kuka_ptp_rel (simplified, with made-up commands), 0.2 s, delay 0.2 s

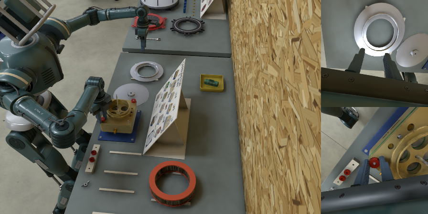R joints 85 35 -92 122 -96 88 121, 350 -90 934, 0 0 -100, 56 83 0, 24. L joints 58 70 -47 80 87 -99 8, 456 472 972, 0 -18 -98, 2 -98 18, 43. Torso joints 403. Base. Camera 769 -1126 2019, -10 72 -68, 99 12 -1

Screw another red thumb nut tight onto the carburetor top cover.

R: PTP_REL {A1 -0.35, A2 -0.10, A3 0.44, A4 -0.18, A5 -0.05, A6 0.41, A7 8.88}
R: GRIP(0.0)
L: PTP_REL {A1 0.11, A2 -0.12, A3 -0.02, A4 -0.21, A5 -0.06, A6 -0.09, A7 -0.09}
